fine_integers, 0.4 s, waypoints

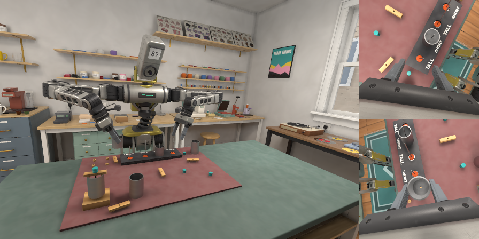R 393 -199 984, 0 50 -87, 100 0 0, 51. L 370 125 969, 11 -39 -92, -96 -27 0, 69. Base. Camera 1206 -222 1269, -90 38 -22, 38 92 6
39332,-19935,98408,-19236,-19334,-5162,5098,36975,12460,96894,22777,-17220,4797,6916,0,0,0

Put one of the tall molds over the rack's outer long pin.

37413,-18909,98547,-19169,-19317,-5219,4475,36756,22786,96042,22194,-16839,5664,6901,12,-6,9
